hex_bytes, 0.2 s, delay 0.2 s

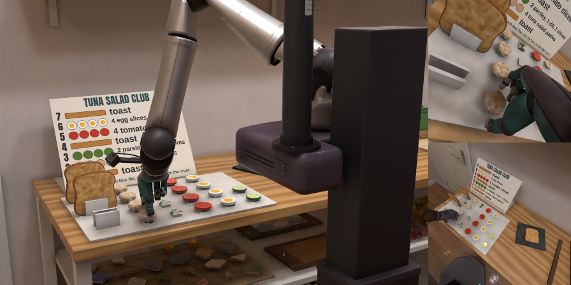R -172 497 1268, 0 100 0, -27 0 96, 41, tips 15 9 124, 15 85 125, 6 44 74, -10 40 66, -22 39 60. Base. Camera 529, 0 24 97, 100 1 0

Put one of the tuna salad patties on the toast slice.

803805800800800800C2E7FF8A8800800757800800800800800800800800800800800800800
